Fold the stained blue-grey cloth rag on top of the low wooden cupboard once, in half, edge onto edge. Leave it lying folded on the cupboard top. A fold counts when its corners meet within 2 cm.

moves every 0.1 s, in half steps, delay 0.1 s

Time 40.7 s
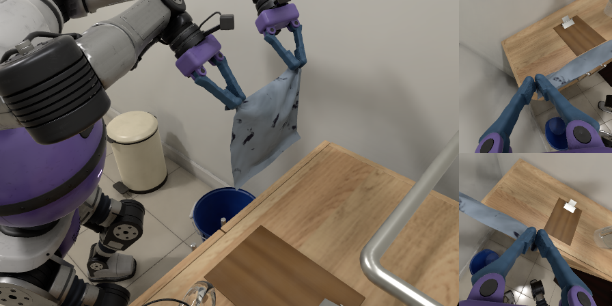C541 R503598399561572468454500411000e452552339 L536598433538567436414500449001e459577524

hold
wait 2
R500514500 L500512500
R500528500 L500528500
R501544498e506514502 L503546500
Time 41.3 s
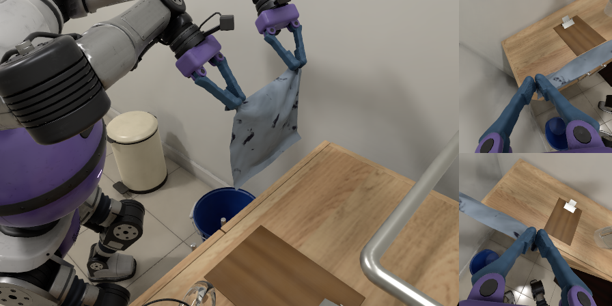C541 R503600399561572468454500411000e453554339 L536599433538567436414500449001e459578524

R502552497e507518501 L503554500
R505554494e507522498 L505554494
R510548490 L510548487
R520534480 L520534480
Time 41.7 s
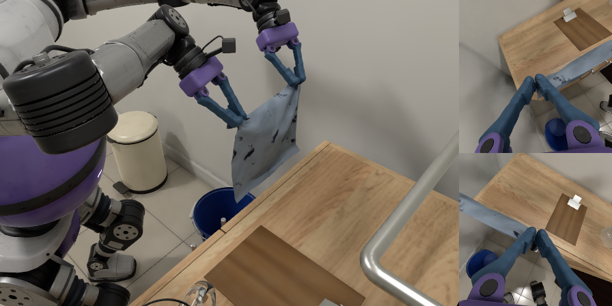C541 R504610399561572468453500411000e454557339 L536609433538567436414500449001e459583524

R529522472 L529522472
R538510464 L537510463
R543502458 L543502458
R544498456 L547496456
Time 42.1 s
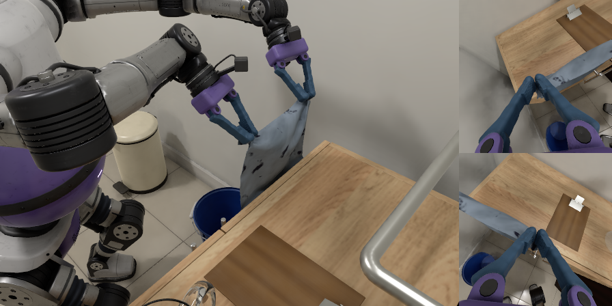C541 R510615393561572468453500412000e453561335 L543615427538567436414500449001e461585514

R544494456 L546490457
R540488458 L542486459495494496500
R538486461 L540484462491488493500
R533488470 L536486470487482490500
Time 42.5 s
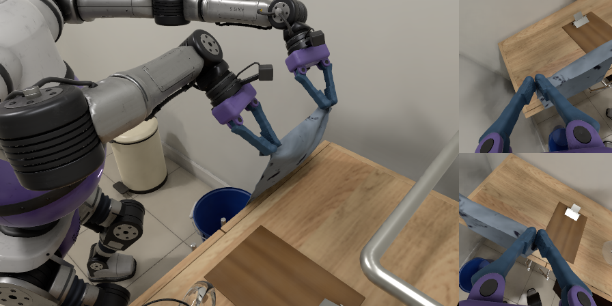C541 R520614383561572468453500411000e451562330 L552613418538566435414499448001e461583492

R527492475 L530490478487480490500
R519494482 L522494484491484493500
R511496489 L513494487492490494500
R505500494
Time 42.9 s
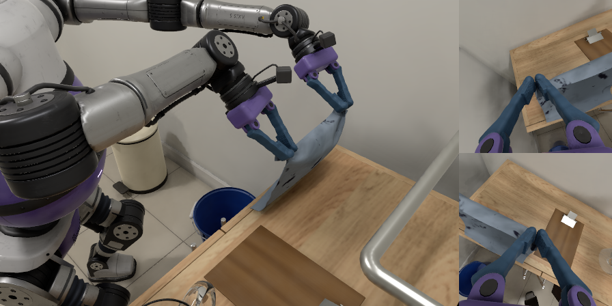C541 R526612378561572468454500411000e450562328 L559611412550558436421500438001e460584485

R501500498
L502500501
hold
hold
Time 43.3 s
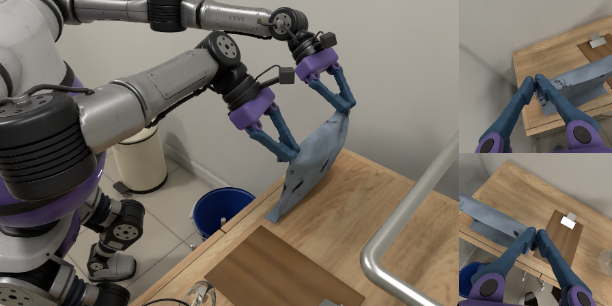C541 R527612377561572468454500411000e450562328 L559611412552556436423500437001e460584485

hold
hold
hold
hold
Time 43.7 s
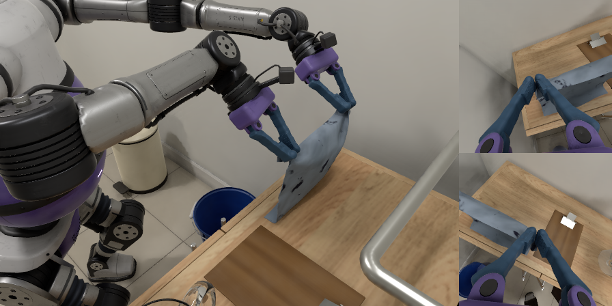C541 R527612377561572468454500411000e450562328 L559611412552556436423500437001e460584485

hold
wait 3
R505508497 L507506498495492491500
R510516490e500502500 L512514491488486483500
R516530482e500506497 L514530485487488485500
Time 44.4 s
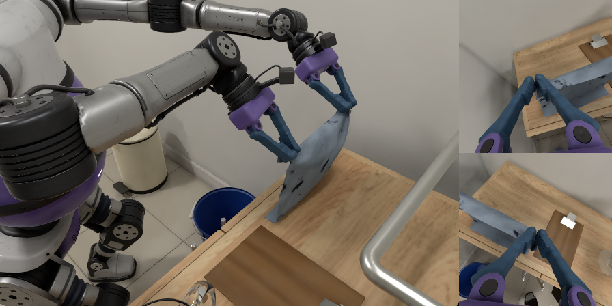C541 R527612377561572468454500411000e450563328 L560611411556553436424501435001e461585487

R520540480 L518540481487490487500
R519552479 L519552482489488489500
R515560484 L515560487487486487500
R510564490 L511562493485484486500
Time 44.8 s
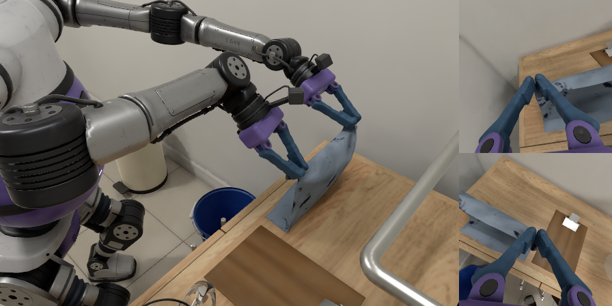C541 R531623372561572468453500411000e451568327 L564621408567540438432502427001e459596484

R507562495 L507562498485482486500
R501546498 L503546500489486489500
R500530500 L500528497492492491500
R499520502 L500520500495494493500e486532489
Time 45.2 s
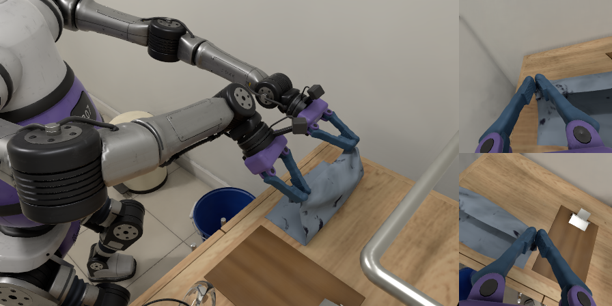C541 R532634371561572468453500412000e452573328 L565633407577527442440500420001e457603482

R500516500 L500516503497494498500e491528493
R500510500 L502510504
L500502500
hold
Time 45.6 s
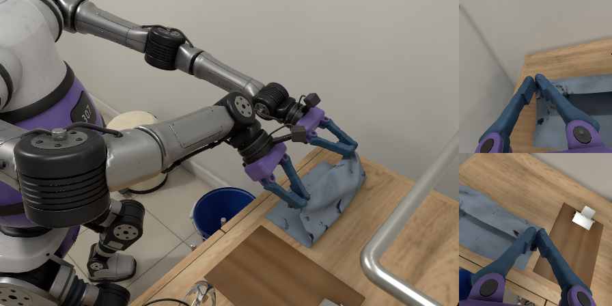C541 R533637371561572468454500411000e452574328 L565636407579524444442500419001e456606481

hold
hold
hold
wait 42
R493508505 L495504506503504502500
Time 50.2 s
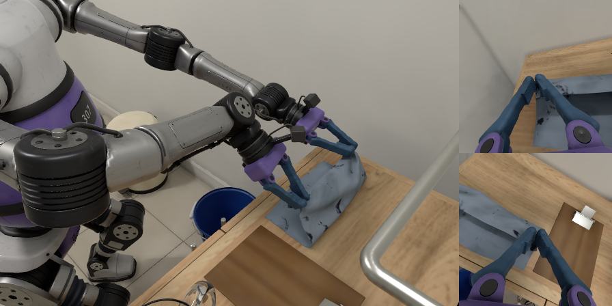C541 R532637371561572468454500411000e452574328 L565636407579524444442500419001e455606481

R486516512 L489514514506508505500
R481522518500498500500 L484524520510512510500
R481528518e505506507 L480530522510514513500
R479534517500498500500e505508507 L482534524512516514500
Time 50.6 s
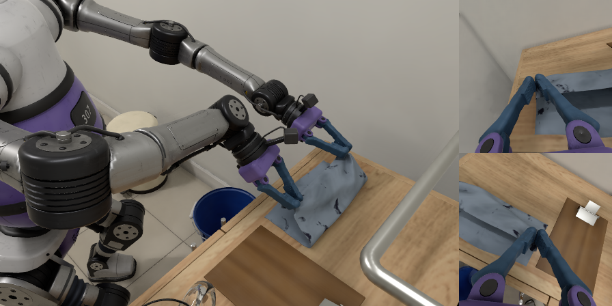C541 R529641374562572468454500411000e452576328 L562639410574532441437501422001e457605487

R480538520e507516508 L481542521513518515500
R480540515e507520508 L482542519515518514500
R486538512500498500500e505518507 L486538515513514513500
R491528508 L490530510510510510500
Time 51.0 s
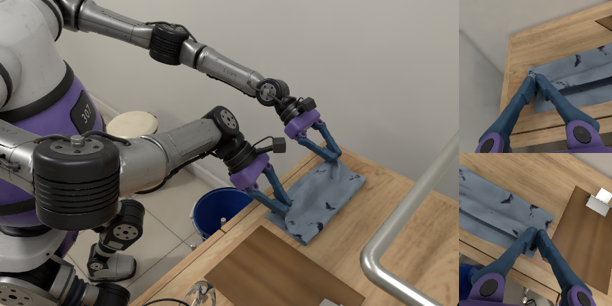C541 R525649378562572469455500411001e454579330 L559648415562545436428501431001e457608491

R493518505 L493520505505508507500
R496510502 L498510503
L499504502502502501500
hold
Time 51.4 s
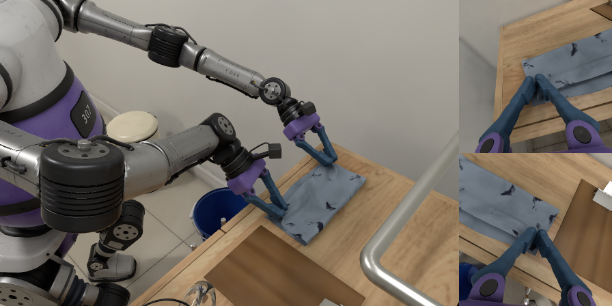C541 R524653379562572469456500410000e454581331 L557652415557549434424500434001e456608489

hold
hold
R499500504 L501500506
R501500508500500500524 L503500510500500500524
hold
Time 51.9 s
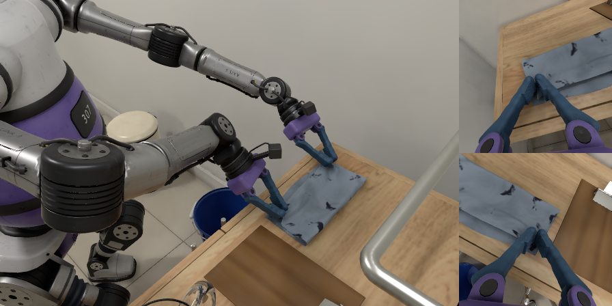C541 R524653379562572470456500410000e455581332 L557652416557550434424500435001e457608489

L502502504
hold
hold
hold
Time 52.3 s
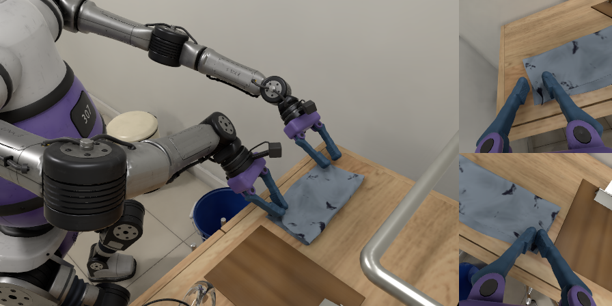C541 R524653380562572469456500410000e455581332 L558652417557550434424500435025e457608489

hold
hold
hold
R500496500500500500520 L498496499500500500520
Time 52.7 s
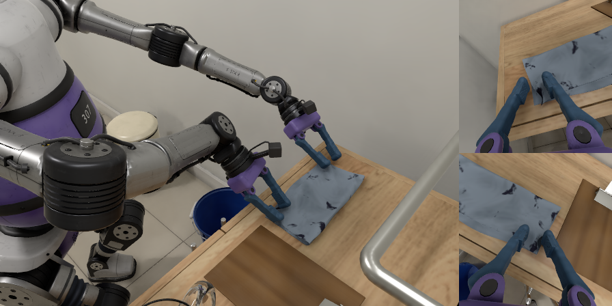C541 R524653380562572470456500410025e455581332 L558652417557550434424500435025e457608489

R500488500500500500530 L498488499500500500530
R499474502 L500474503
R498460503500500500520 L499458504500500500540
R491440508 L492440507500500500521
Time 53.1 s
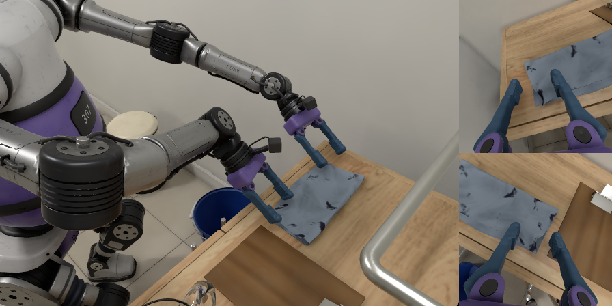C541 R524649380562572470456500410059e455580331 L557648417557550434424500435066e457607492

R483426515499500502531e496456499 L485424513500500500529
R476422524 L473424525e516440581
R468432531500500500500 L465432531e509440583
R467452530 L465452531e497460572
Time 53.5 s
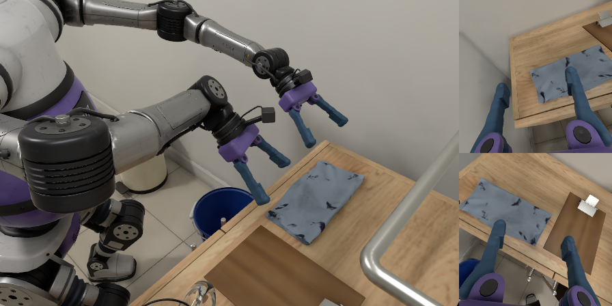C541 R519632385562572470456500410100e453570331 L552631422557550435425500434100e461594510

R473468525 L470468525e497472553
R484482518 L479482517e496484535
R491494508 L490492510
R496496505
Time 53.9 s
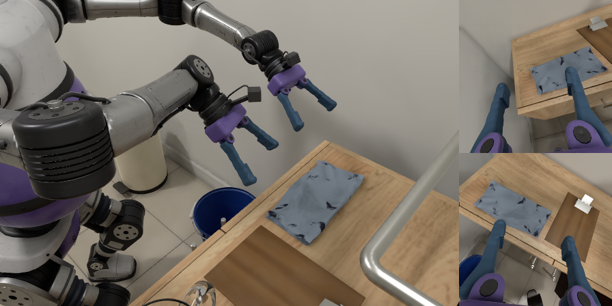C541 R514627389562572470456500410100e453568332 L547626426557550435425500434100e460591518

hold
hold
hold
L498500499
hold
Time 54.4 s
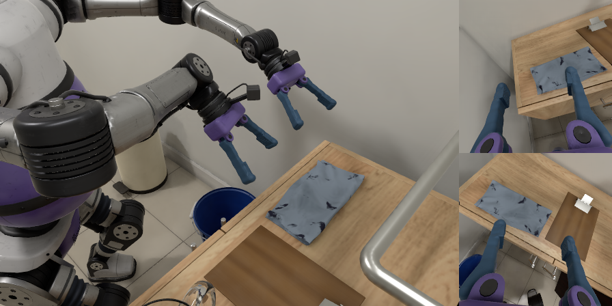C541 R514627389562572470456500410100e454567333 L547626426557550434424500435100e460590519

hold
hold
hold
hold
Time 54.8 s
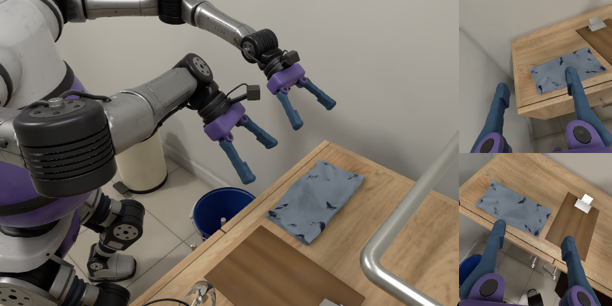C541 R514627389562572470456500410100e454567333 L547626426557550434424500435100e460590519

hold
hold
hold
hold
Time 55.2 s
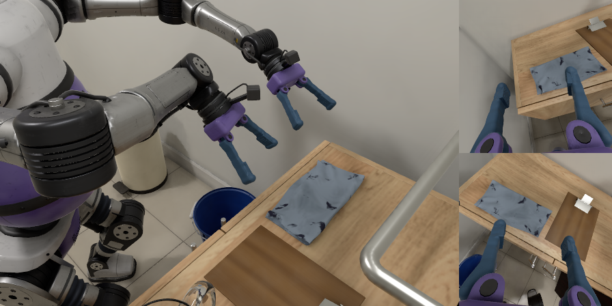C541 R514627389562572470456500410100e454567333 L547626426557550434424500435100e460590519

done
